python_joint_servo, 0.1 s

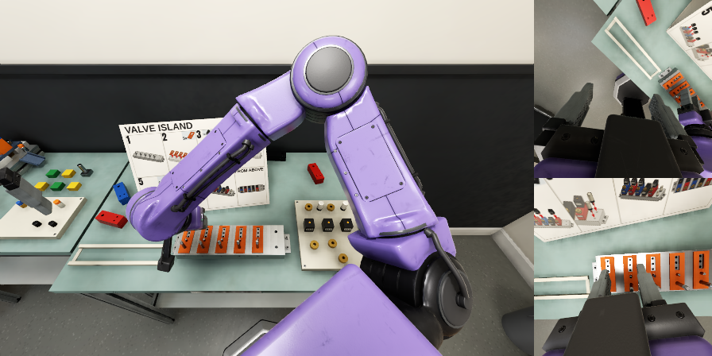R joints 129 10 56 113 -60 -78 143, 449 -36 113, 35 -20 -91, -46 -89 1, 44. L joints 162 4 7 90 19 -87 32, 514 225 295, 0 0 -100, 0 -100 0, 94. Torso joints 713. Base. Head -34 49. Camera 115 -44 607, 55 -37 -75, -56 -83 0
right.servo_j([2.257, 0.174, 0.971, 1.974, -1.053, -1.369, 2.488])
right.gripper.move(0.044)
left.servo_j([2.827, 0.068, 0.119, 1.566, 0.336, -1.511, 0.563])
left.gripper.move(0.094)
torso.move(0.713)
base.move(0.000, 0.000, 0.000)
head.move(-0.600, 0.849)

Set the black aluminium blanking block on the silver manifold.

right.servo_j([2.280, 0.492, 0.943, 2.131, -1.055, -1.363, 2.232])
right.gripper.move(0.047)
left.servo_j([2.828, 0.067, 0.119, 1.565, 0.336, -1.513, 0.564])
head.move(-0.597, 0.847)
